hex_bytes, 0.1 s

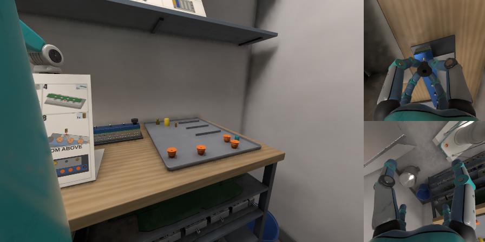R 400 74 8, 0 100 0, -64 0 77, 126, tips 0 -73 123, 72 0 123, 0 72 123, -72 0 123. L -447 125 494, 0 100 1, -80 0 60, 24, tips 0 19 121, 19 0 121, 0 -19 121, -19 0 121. Base. Head 50 15. Camera 1118, 0 26 97, 100 0 0

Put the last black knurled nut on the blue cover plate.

8008008008008008000008008008008008008008008008008008008007FA7FD836800800800EC1800800800800800800800800800800800800800800800800800
